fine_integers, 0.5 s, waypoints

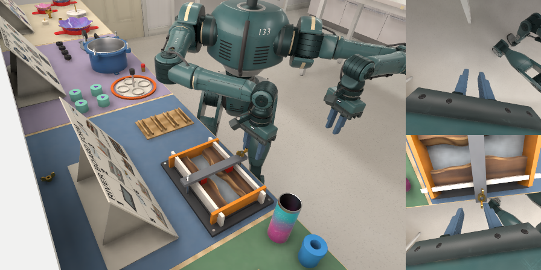R 431 90 106, 0 0 -100, -63 -78 0, 45. L 322 329 170, 0 0 -100, -82 -58 0, 22. Base. Camera 1130 55 733, -75 -14 -65, -22 97 5
43127,9046,10551,29602,-10492,-31,4485,32186,32920,16989,-27871,14447,-58,2246,0,0,0

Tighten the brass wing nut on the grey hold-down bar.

46581,8779,10463,29136,-11840,-41,4437,32187,32960,16960,-27875,14450,-60,2246,7,4,1
